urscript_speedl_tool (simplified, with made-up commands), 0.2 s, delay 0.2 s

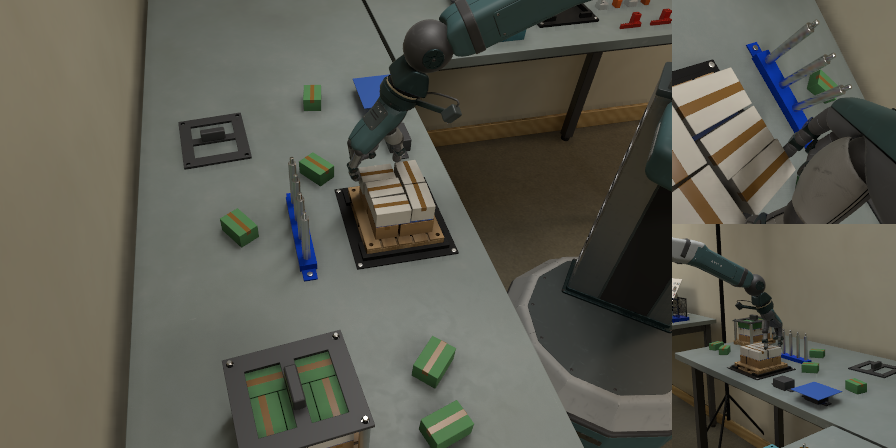R 67 674 781, 13 96 24, -90 22 -38, 43, tips 15 7 124, 15 86 125, 6 44 74. Base. Camera 769, 0 72 69, 100 1 0

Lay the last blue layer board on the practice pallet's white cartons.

speedl(in_tool([0.001, -0.004, 0.000, 0.00, 0.00, 0.00]), a=5)
rq_move(142)
set_thumb([0.000, 0.000, 0.000])
set_index([0.000, 0.000, 0.000])
set_middle([0.000, 0.000, 0.000])
set_base([0.000, 0.000, 0.00])
